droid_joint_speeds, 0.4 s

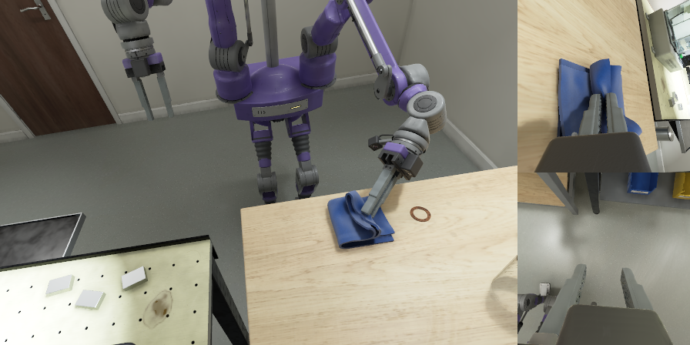R joints 25 -3 87 10 69 -27, 417 -345 309, 26 0 -97, 0 -100 0, 40. L joints 6 40 109 62 55 -12, 716 88 191, 59 -66 -47, 1 -57 82, 6. Torso joints 272. Camera 1061 -115 682, -71 -1 -70, 10 99 -12

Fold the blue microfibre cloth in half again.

[0.00, 0.00, 0.00, 0.00, 0.00, 0.00, 0.50, 0.02, -0.04, -0.08, 0.01, 0.02, -0.01, 1.00, 0.000]
